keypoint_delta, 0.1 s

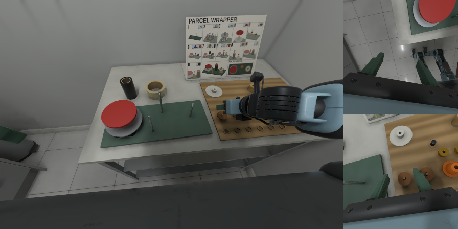R 225 360 296, -6 78 62, 100 0 9, 59. L -344 203 107, 3 99 10, 95 0 -30, 80. Base. Head -5 54. Camera 444, 0 81 58, 100 0 0

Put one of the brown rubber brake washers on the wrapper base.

R504527500501500502501499502 L500500500 B500500500
